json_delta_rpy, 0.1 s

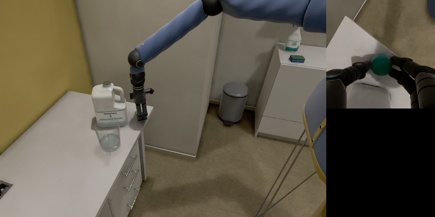R 884 -331 33, 0 1 -100, -57 82 1, 37, tips 0 -30 176, 15 30 178, -15 28 178. Camera 462 630 923, 22 -74 -63, -96 -29 0

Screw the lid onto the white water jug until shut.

{"arm": {"position": {"x": -0.2, "y": -5.6, "z": 12.4}, "rotation": {"roll": -0.1, "pitch": 0.4, "yaw": 4.9}, "grip": 0.15}}
